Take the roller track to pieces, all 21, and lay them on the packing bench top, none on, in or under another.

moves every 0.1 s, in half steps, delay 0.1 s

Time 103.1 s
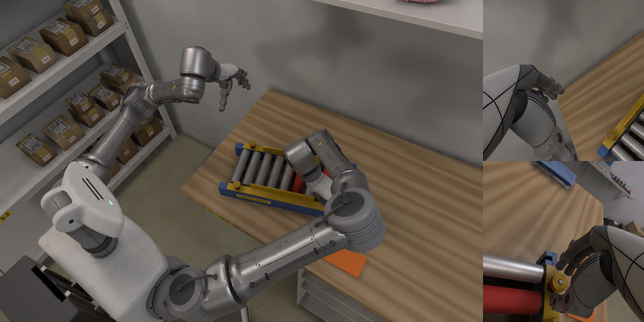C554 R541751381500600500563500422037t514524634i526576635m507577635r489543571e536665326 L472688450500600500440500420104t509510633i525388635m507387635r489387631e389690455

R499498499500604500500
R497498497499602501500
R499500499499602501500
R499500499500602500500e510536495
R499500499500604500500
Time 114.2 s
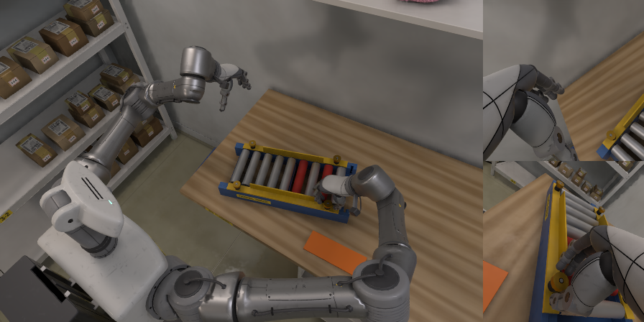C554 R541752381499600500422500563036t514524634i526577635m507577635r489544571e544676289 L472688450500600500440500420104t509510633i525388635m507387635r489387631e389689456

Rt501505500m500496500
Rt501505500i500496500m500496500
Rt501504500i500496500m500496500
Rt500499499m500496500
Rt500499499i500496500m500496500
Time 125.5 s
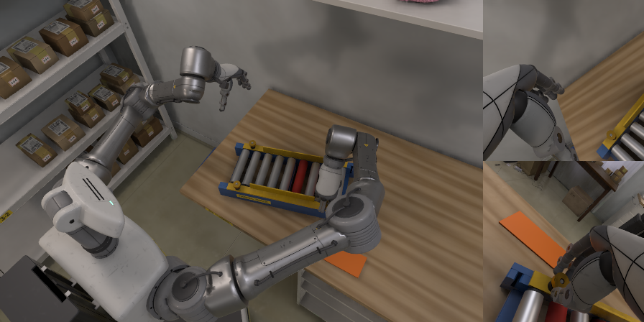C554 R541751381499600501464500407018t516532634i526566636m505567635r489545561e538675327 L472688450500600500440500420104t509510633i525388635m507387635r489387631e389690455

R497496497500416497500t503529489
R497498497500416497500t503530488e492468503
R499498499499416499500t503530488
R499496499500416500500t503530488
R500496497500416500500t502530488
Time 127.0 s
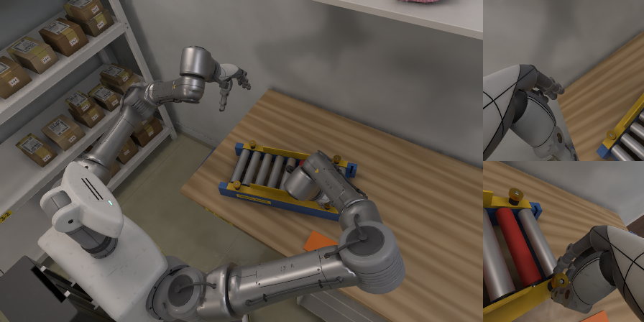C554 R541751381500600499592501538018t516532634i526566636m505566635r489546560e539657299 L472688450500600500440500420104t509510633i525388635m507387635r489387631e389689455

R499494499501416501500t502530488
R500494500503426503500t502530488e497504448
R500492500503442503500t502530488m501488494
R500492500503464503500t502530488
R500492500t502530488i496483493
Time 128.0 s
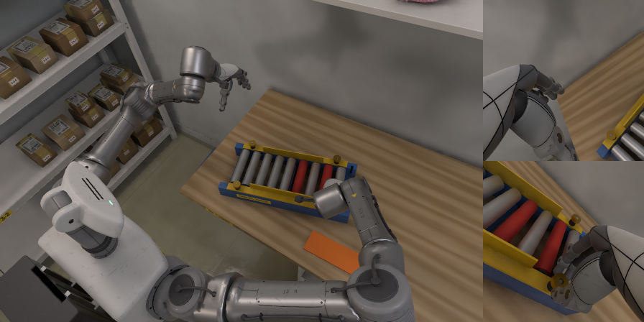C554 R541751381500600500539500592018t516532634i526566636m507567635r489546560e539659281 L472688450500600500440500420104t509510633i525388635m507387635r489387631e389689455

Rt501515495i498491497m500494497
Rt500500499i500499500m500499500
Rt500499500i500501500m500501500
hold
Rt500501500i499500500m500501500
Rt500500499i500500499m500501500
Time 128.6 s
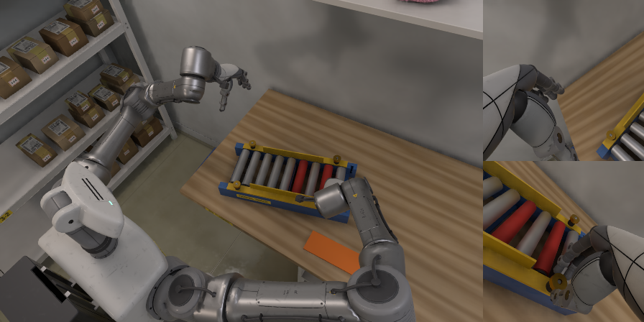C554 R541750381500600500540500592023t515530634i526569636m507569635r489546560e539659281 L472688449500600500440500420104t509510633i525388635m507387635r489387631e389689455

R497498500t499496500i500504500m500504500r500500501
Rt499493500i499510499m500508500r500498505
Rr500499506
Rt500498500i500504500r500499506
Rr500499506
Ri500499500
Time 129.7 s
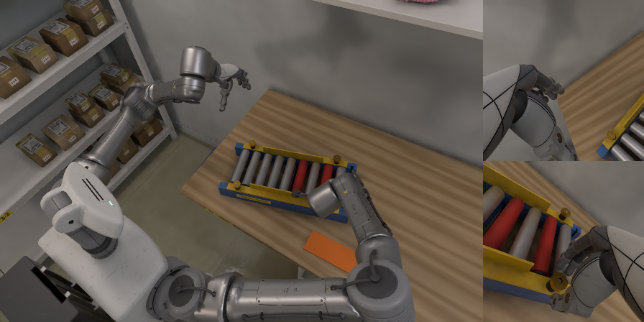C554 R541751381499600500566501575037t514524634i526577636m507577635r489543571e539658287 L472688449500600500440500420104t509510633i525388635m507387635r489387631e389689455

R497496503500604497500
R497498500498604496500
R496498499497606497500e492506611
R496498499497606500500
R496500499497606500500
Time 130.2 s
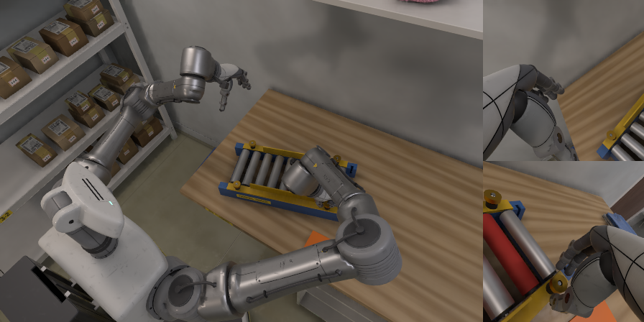C554 R542750381499600501600501500037t514524634i526577636m507577635r489543571e539657307 L472688450500600500440500420104t509510633i525388635m507387635r489387631e389689455

R496500499497604500500e487526584
R496498499497604500500
R496498499497606500500
R496500499497606500500
R496500499499604501500
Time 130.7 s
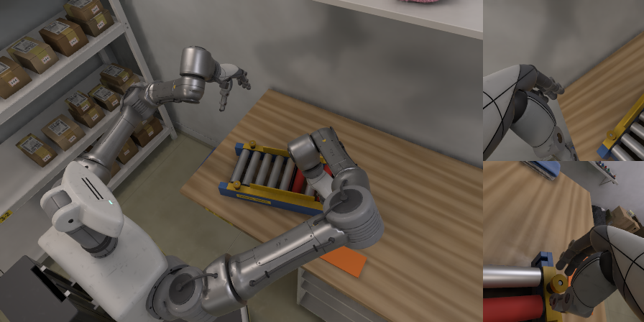C554 R541750381500600501558501418037t514524634i526577636m507577635r489543571e537664325 L472688450500600500440500420104t509510633i525388635m507387635r489387631e389689455

R499500499500604500500e495524526
R499500499500604500500
R497498500500604500500
R497498497501604501500e515534481
R499498499501606501500
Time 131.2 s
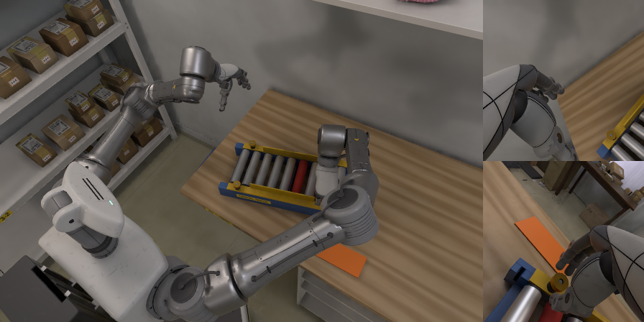C554 R541751381501600500467500406037t514524634i526577636m507577635r489543571e537672329 L472688450500600500440500420104t509510633i525388635m507387635r489387631e389690455

R499498499501606501500
R499498499501604501500
R499498499503604500500
R497498500504606501500
R497496500504606501500
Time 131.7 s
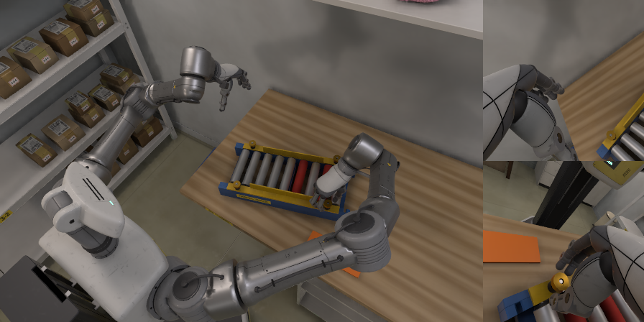C554 R541751381501600499404501472037t514524634i526577636m507577635r489543571e542676314 L472688450500600500440500420104t509510633i525388635m507387635r489387631e389690455

R499496499504606501500
R499498499503594503500
R499498499503574503500
R497498500503548500500
R497498500503522500500
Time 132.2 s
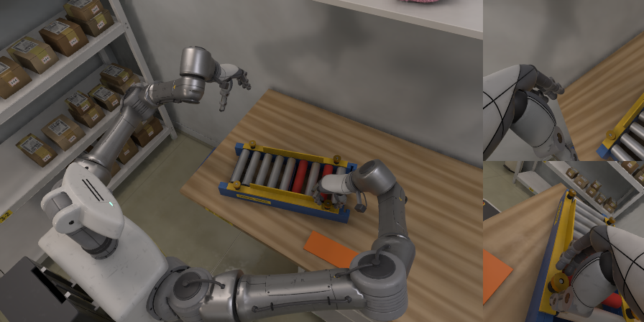C554 R541751381500600499419500558037t514524634i526577636m507577635r489543571e544674290 L472688449500600500440500420104t509510633i525388635m507387635r489387631e389690455

hold
hold
Rt500501500i500497500m500499500
Rt501504500i500494500m500495500
Ri500494500
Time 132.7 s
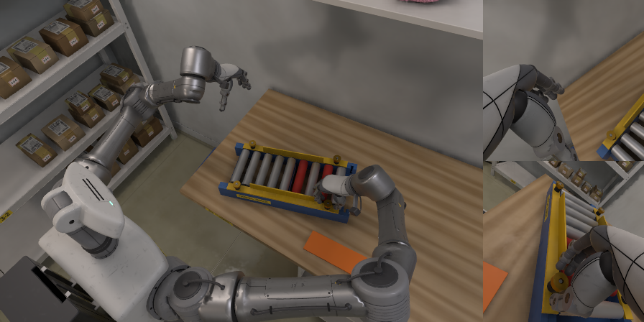C554 R541751381499600500422500563035t514525634i526575636m507576635r489543571e544674289 L472688450500600500440500420104t509510633i525388635m507387635r489387631e389690455

Rt501504500i500494500m500495500
Rt500503500i500494500m500495500
Rt500503500i500494500m500495500
Rt501503500i500499499m500495500
Rt500504499i499495498m500498499
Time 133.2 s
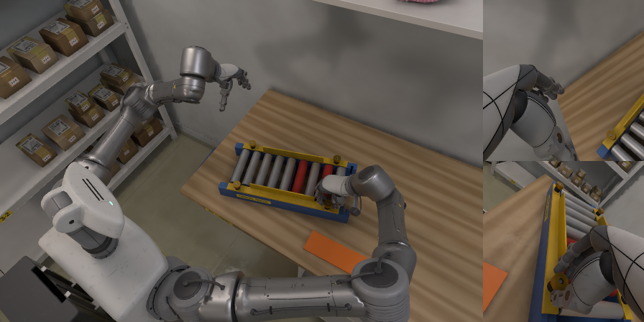C554 R541751381499600500422500563023t515529634i526568636m507568636r489543571e544674289 L472688450500600500440500420104t509510633i525388635m507387635r489387631e389690455

Rt501516496i498490497m500493497r500501498
Rt502522493i498487496m499491495r500500497
R499496499500498500500t502521494r500500497
R499496499500482500500t502521493i498487496m500491496r500500497
R497498500501464499500t501520494i497486496m500491497r500500497
R497498500500442497500t501520494r500500497e502510562
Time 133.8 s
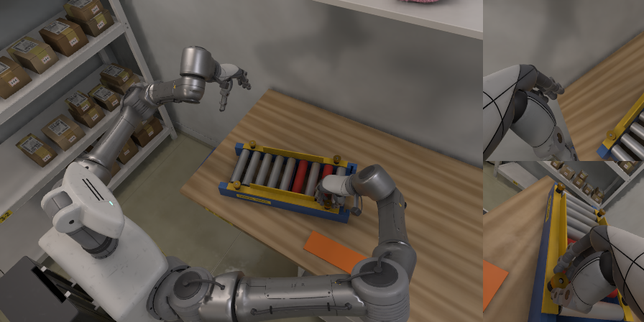C554 R541751381499600500419499558019t515532634i527567636m506567634r489544567e544675290 L472688450500600500440500420104t509510633i525388635m507387635r489387631e389690455

R496496499499424499500t502522493i497485495m500490496r500501497
R497498500499416499500t502525491i497484494m500488495r500501497
R499498499499416499500t502528490i497483494m499487495r500501497
R499496499499414499500t503529489i496482493m499487494
R499498499499414499500t502529489r500501498
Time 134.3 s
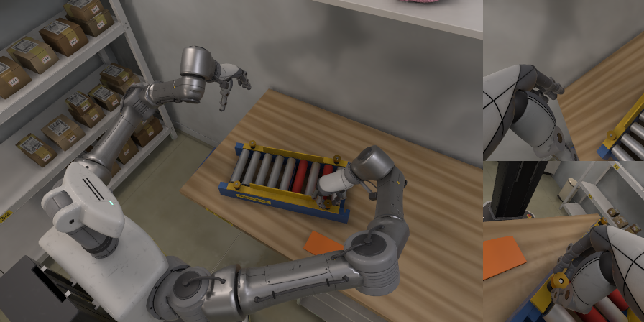C554 R541751381500600501401500489019t516532634i527566636m506566635r489545562e543678311 L472688450500600500440500420104t509510633i525388635m507387635r489387631e389690455

R499498499499414499500t502529489e481496578
R499498499499414499500t502529489r500502499
R499496499497416497500t502529489
R499498499497416497500t502529489
R499498499500414497500t502529489
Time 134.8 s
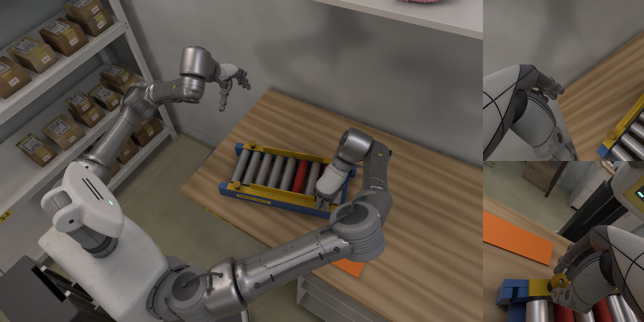C554 R541751381499600501431500428019t515532634i526566636m506566635r489547560e540676323 L472688450500600500440500420104t509510633i525388635m507387635r489387631e389690455

R499496499500414497500t502529489
R500498500499416499500t502529489e484472526
R500498500499416499500t502529489i497483494
R499496499499416499500t502529489
R500496497500416500500t502529489
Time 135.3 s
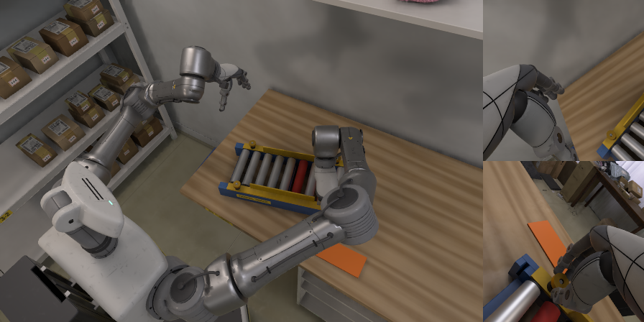C554 R541751381500600500502500400019t515532634i526566636m506566635r489547560e536669329 L472688450500600500440500420104t509510633i525388635m507387635r489387631e389689455

R499496499500416500500t502530489m500488495
R499496499501416499500t502530489
R499496499501418499500t501529489e501470476
R499498499500418500500t501530489
R500498500500416500500t501530489
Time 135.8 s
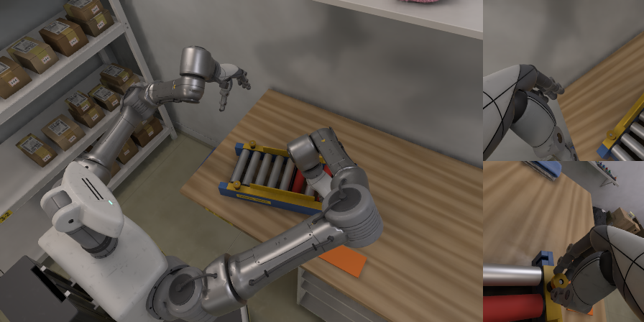C554 R541751381500600500577500436019t515531634i526566636m507566635r489547560e536660322 L472688450500600500440500420104t509510633i525388635m507387635r489387631e389689455

R499498499500416500500t501530489
R499498499501416499500t501530489
R500498500501416499500t501530489
R500498500501418501500t501530489e508490428
R500498497501418501500t501530488
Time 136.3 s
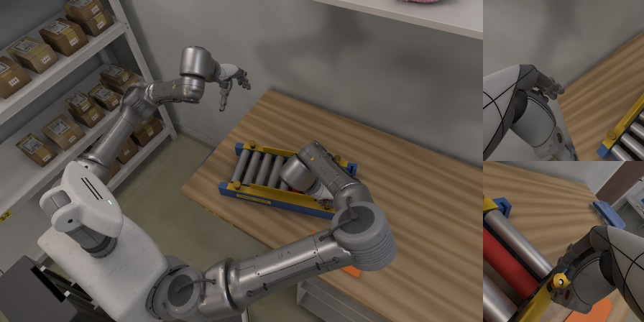C554 R541751381500600500600500501019t515531634i526566636m507566635r489547560e538657309 L472688450500600500440500420104t509510633i525388635m507387635r489387631e389689455

R499496499501416501500t501530488
R500496500501416501500t501530488
R499494499501416501500t501530489
R497494500501418501500t501530489e498506441
R497494500501434501500t501530489
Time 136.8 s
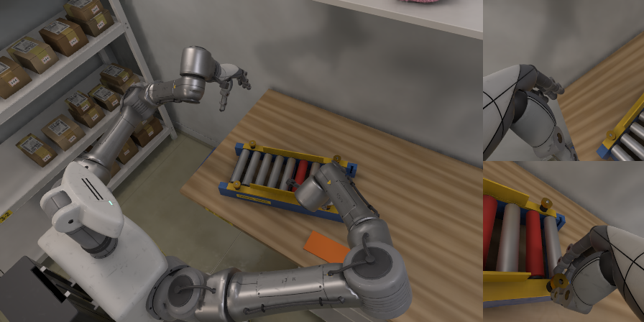C554 R541751381500600499571501570019t515531634i526566636m507566635r489547560e539657289 L472688450500600500440500420104t509510633i525388635m507387635r489387631e389689455

R500492500503452503500t501530489
R500492500503474503500t501530489
Rt501530489
Rt501530489
Rt501530489
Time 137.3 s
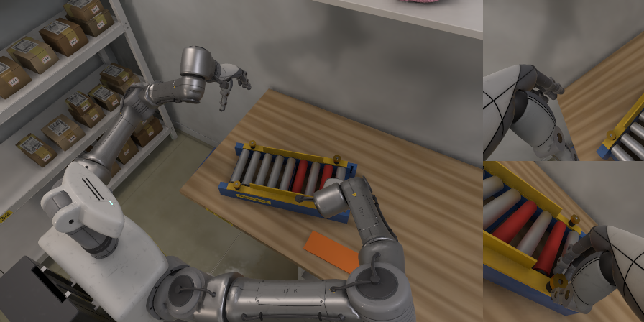C554 R541750381500600500539500592019t515531634i526566636m507566635r489547560e539658281 L472688450500600500440500420104t509510633i525388635m507387635r489387631e389689455

Rt500523492i498487495m500491496
Rt500508498i499496499m500497499
Rt500499500i499500500m500501500
Ri499501500
hold
Rt500500499i500501500m500501500
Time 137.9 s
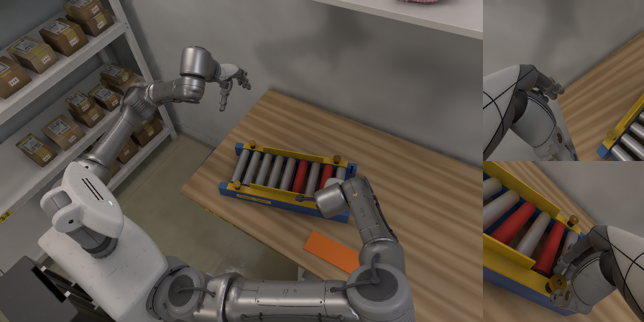C554 R541750381500600500540500592023t515529634i526568636m507568635r489547560e539658281 L472688449500600500440500420104t509510633i525388635m507387635r489387631e389689455

Rt500498500i500503500m500503500
Rt499495500i500508499m500507500r500498503
Rt499493500i500509499m500508500r500497507
Rt499497500i500506499r500497507
Rt500501500i500502500r500499506
Rt500502500m500501500r500500504
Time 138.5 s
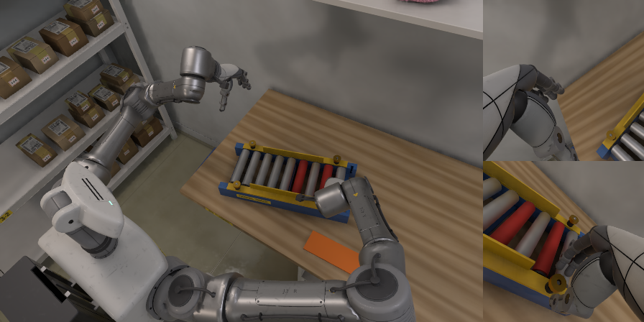C554 R541750381500600500540500592038t514522634i526577635m507576635r489544567e539658281 L472688450500600500440500420104t509510633i525388635m507387635r489387631e389689455

R496498499500504500500r500500503
R496498499500520500500
R496498499499540499500
R497498500499566499500
R499496501499588499500e501486575
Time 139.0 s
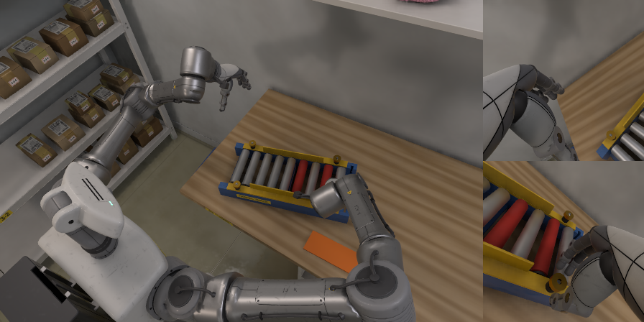C554 R541750381499600500553501585037t514524634i526577635m507577635r489544571e539657283 L472688449500600500440500420104t509510633i525388635m507387635r489387631e389689455

R497498503500598497500
R496496502500598497500
R497498500499600499500e490500606
R497498500497600497500
R494498500497598497500
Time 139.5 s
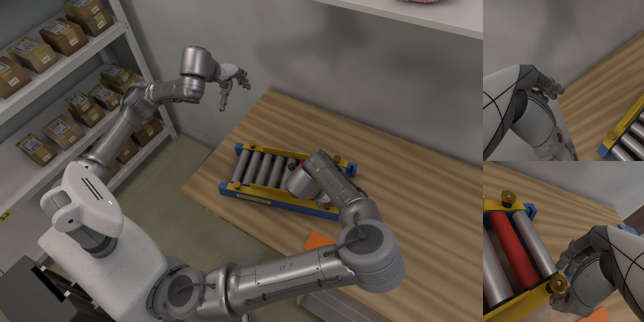C554 R541750381499600501599501516037t514524634i526577635m507577635r489544571e538655304 L472688450500600500440500420104t509510633i525388635m507387635r489387631e389689455

R496498499499598499500
R496498499497598500500
R496500499497598500500e489528570
R497500500497600500500
R499498501500600500500
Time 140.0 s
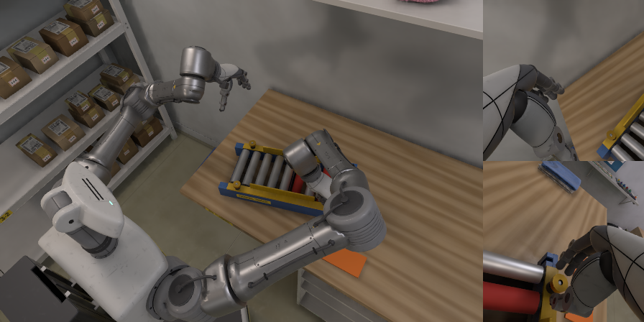C554 R541750381500600501568500427037t514524634i526577635m507577635r489544571e536662326 L472688450500600500440500420104t509510633i525388635m507387635r489387631e389689455

R499500499500598500500
R497500497500596500500
R496500499499598501500
R497498500499598501500e506536505
R499498499501598501500
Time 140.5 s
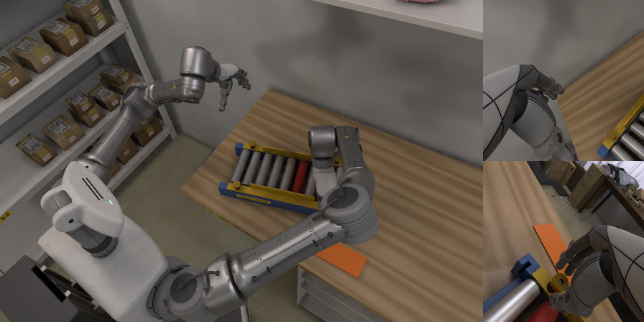C554 R541750381500600500493500400037t514524634i526577635m507577635r489544571e537670329 L472688450500600500440500420104t509510633i525388635m507387635r489387631e389689455

R499498499503598500500
R497500497501598501500
R499500499501596501500
R500500497501598501500
R499498499503598500500e518506432
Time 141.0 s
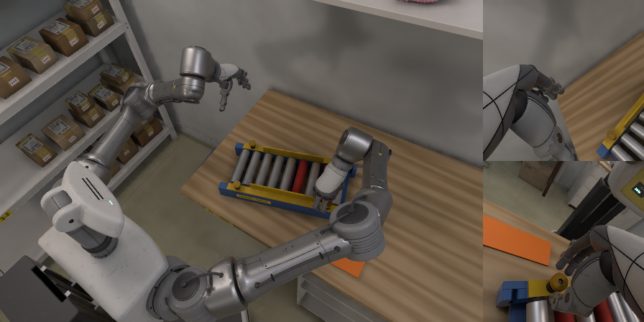C554 R541751381500600499418500442037t514524634i526577635m507577635r489544571e541677321 L472688450500600500440500420104t509510633i525388635m507387635r489387631e389689455

R497498497503598500500
R497498497503598500500
R499498499503598500500
R499498499503596500500
R497496500504578501500
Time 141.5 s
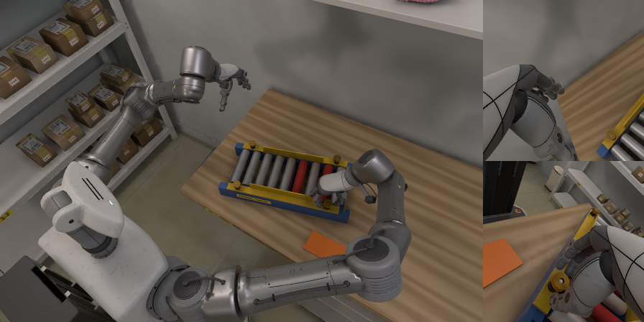C554 R541751381501600499404501528036t514524634i526577635m507576635r489544571e544676300 L472688449500600500440500420104t509510633i525388635m507387635r489387631e389689455

R496496499504558501500e497486453
R497498500503532500500
hold
hold
hold
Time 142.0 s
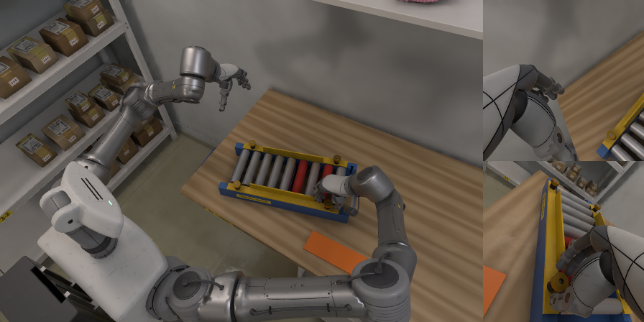C554 R541751381500600500426500567037t514524634i526577635m507577635r489544571e544673288 L472688450500600500440500420104t509510633i525388635m507387635r489387631e389689456

Rt500501500i500498500m500499500
R496496499t501504500i500495500m500495500
Ri500495500
Rt501504500i500495500m500495500
Rt501503500i500495500m500495500
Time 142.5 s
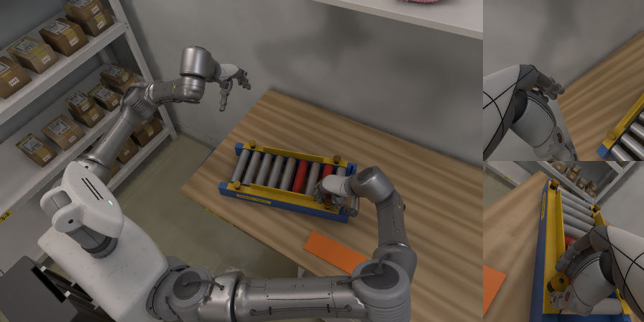C554 R541751381500600500425500567028t515528634i526572635m507572635r489544571e544673288 L472688450500600500440500420104t509510633i525388635m507387635r489387631e389689455

Rt500503500i500495500m500495500
Rt501503500i500495500m500495500
Rt500505499i499497499m500498499
Rt501517495i498492497m499493496r500500498
Rt503528490i497487495m499488494r500500497
R499498499500498500500t503530489i498486495m499487494r500500497
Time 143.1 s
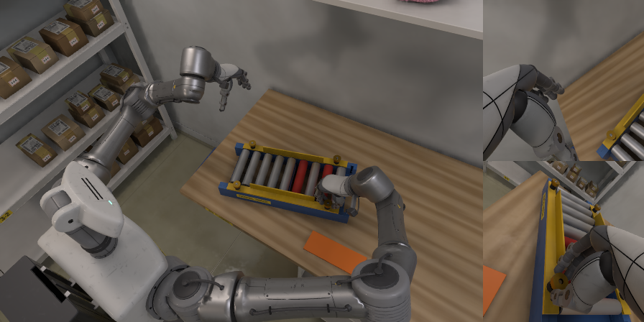C554 R541751381500600500425500566021t515531634i526568635m507568635r489544571e544673288 L472688450500600500440500420104t509510633i525388635m507387635r489387631e389689455

R497496500500482500500t503529489i498484494m500487494r500500497
R497496500500464500500t502529490m500487495r500500497
R496496499500442500500t502528490r500500497
R497498497500424500500t502528489r500501497
R497498497499416499500t502528489r500501497
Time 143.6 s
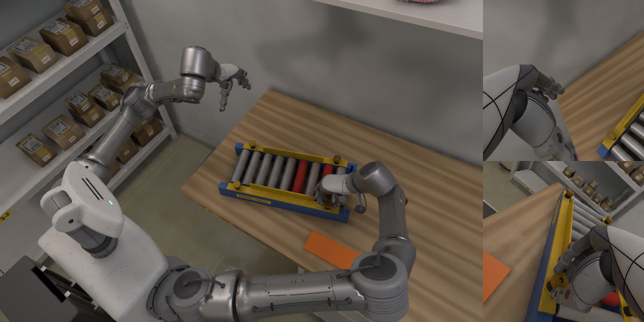C554 R541751381500600501408499539019t516532634i527568635m506567635r489544565e544676298 L472688450500600500440500420104t509510633i525388635m507387635r489387631e389689456

R496498499499414499500t502528489m500487494r500501497
R496498499499414499500t502528489
R499498499499414499500t502528489r500501498e484502587
R499498499499414499500t502528489
R497498497497416497500t502528489r500501499
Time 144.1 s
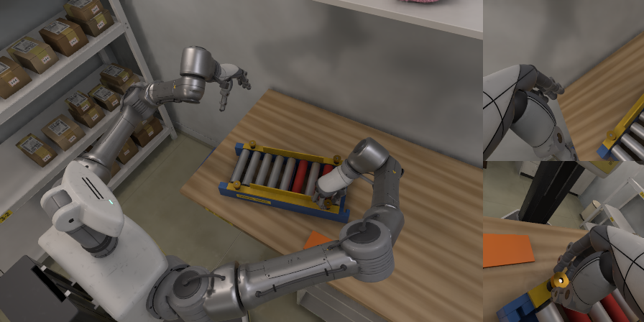C554 R541751381499600501407500462018t516533634i527568635m506567635r489545561e542677317 L472688450500600500440500420104t509510633i525388635m507387635r489387631e389689455

R497498497497416497500t502528489
R500498497499416499500t502528489
R500498497499416499500t502528489
R500498497500416497500t502528489e481476534
R500498497500414497500t502528489
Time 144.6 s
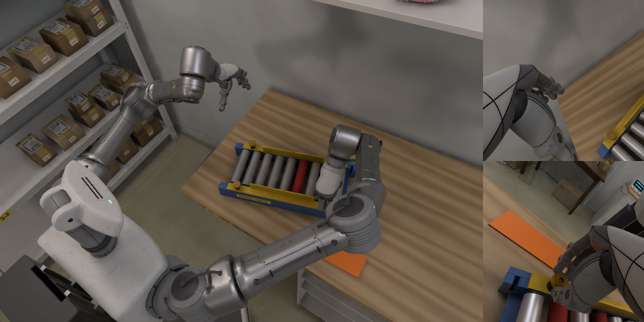C554 R541751381499600500454500411018t516533634i527567635m506567635r489546560e539674327 L472688450500600500440500420104t509510633i525388635m507387635r489387631e389689455

R500498497499414499500t502528489
R501498499500416500500t502528489
R500500497500416500500t501528489
R501498499501416499500t501528489
R501498499501416499500t501529489e497468486
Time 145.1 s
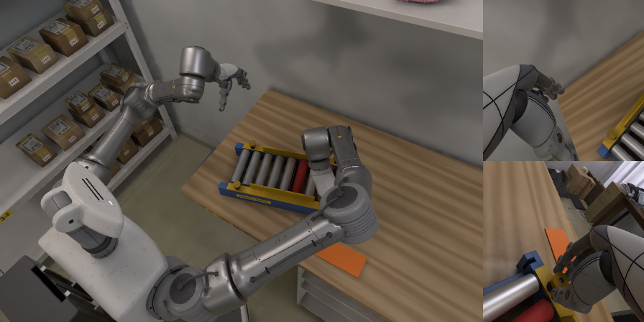C554 R541751381499600500530500405018t516532634i527567635m506566635r489546560e536667328 L472688450500600500440500420104t509510633i525388635m507387635r489387631e389690455

R501498499501416499500t501529489
R501498499500414500500t501529489
R503498500500414500500t501529489m500488495
R501498501501416499500t501529489
R500500500503416500500t501529489i497486495
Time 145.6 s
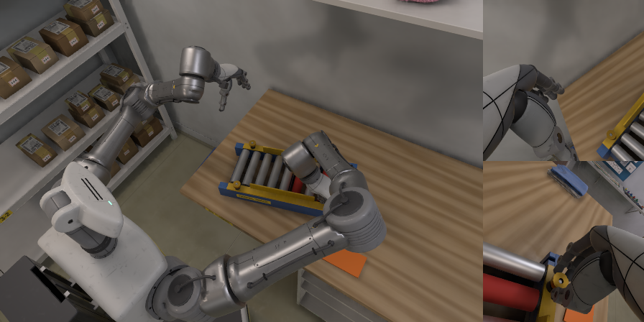C554 R541751381500600499592500461018t515531634i527566635m506566634r489546560e537658317 L472688450500600500440500420104t509510633i525388635m507387635r489387631e389690455

R500500500501414501500t501530489e509486435
R500498500501414501500t501530488
R500498500501416501500t501530488m500489495
R500498500503416500500t501530488
R499498501504416501500t501530488
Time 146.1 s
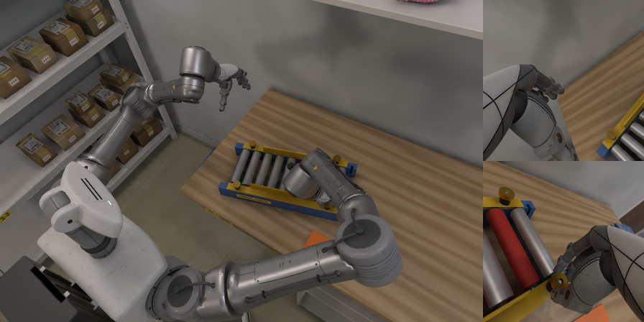C554 R541751381500600498593500537018t515531634i527566635m506565634r489546560e539656297 L472688450500600500440500420104t509510633i525388635m507387635r489387631e389689455

R497498500503414503500t501530488e501504426
R497496500502418504500t501530488i496486495
R497496500503432503500t501529489
R497496500504450501500t501528489
R497496500504474501500t501529489
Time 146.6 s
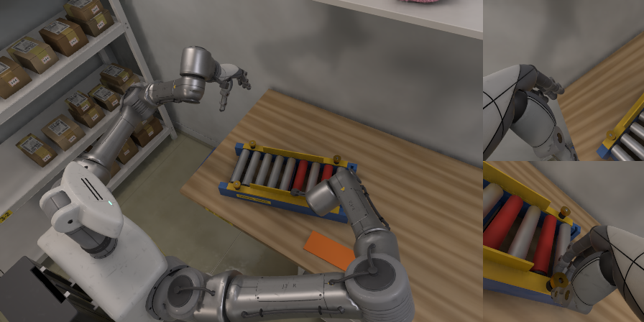C554 R541751381501600498551501586018t516532633i526567635m506566634r489546560e539657284 L472688450500600500440500420104t509510633i525388635m507387635r489387631e389689455

Rt501529489i497484494
Rt500529489
Rt500528489
Rt500522493i498488496m500491497
Rt500508498i499496499m500497499
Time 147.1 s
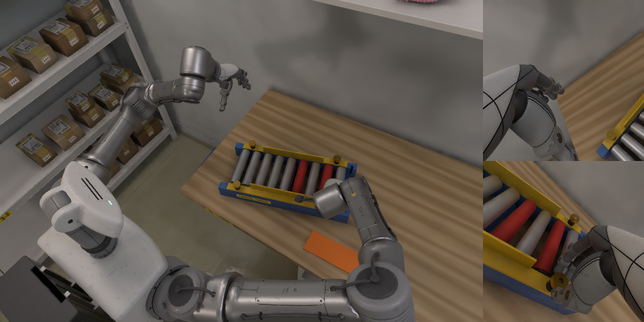C554 R541751381500600500540500592018t516532633i526568635m506566634r489546560e539658282 L472688450500600500440500420104t509510633i525388635m507387635r489387631e389689455

Rt500499500i500501500m500500499
Rm500500499
Ri500501500m500501500
Rt500500499m500501500
Rt500498500i500503500m500503500
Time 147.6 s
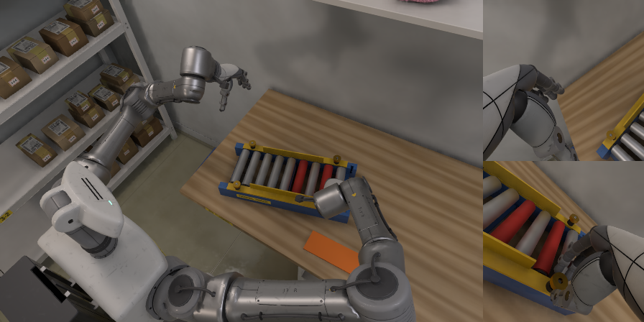C554 R541751381500600500540500591023t515530634i526570635m506568635r489546560e539658282 L472688450500600500440500420104t509510633i525388635m507387635r489387631e389689455

Rt499494500i499507500m500508500r500499503
Rr500498506
Rm501505501r500497507
R497498500500502500500t500499501r500499506
R497498500499520501500r500500505
